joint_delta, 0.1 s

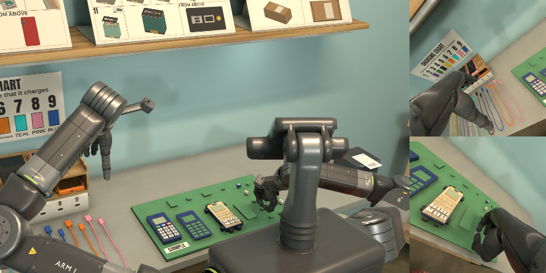R joints 65 67 -57 130 52 -85 61, 436 -271 50, -3 -2 -100, 100 -7 -3, 0, tips 17 36 106, 19 56 107, 7 43 68, -10 41 60, -22 40 55. L joints 114 49 -67 106 80 -101 53, 479 215 304, 0 0 -100, -100 0 0, 96, tips 15 12 123, 21 -106 124, 4 -106 125, -13 -107 122, -28 -104 102. Torso joints 232. Base. Camera -423 478 864, 76 -46 -46, -49 -87 6

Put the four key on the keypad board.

R549375473463496390525500t500502499i500498499m500500501r500500500l501500501 B500500500
